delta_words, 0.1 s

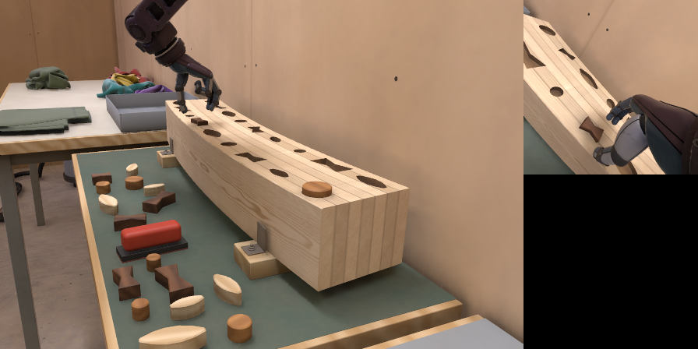R -137 178 1020, 4 100 0, 88 -3 48, 45, tips 13 11 104, 19 68 105, 6 69 105, -8 36 50, -18 35 45. Base. Camera 1126, 0 31 95, 100 -1 0

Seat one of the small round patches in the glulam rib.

R left 4 up 11 near 48 tipnear 1 ccw 1 open 6t500497501i500503500m500502501r500498505l501498504 B500500500
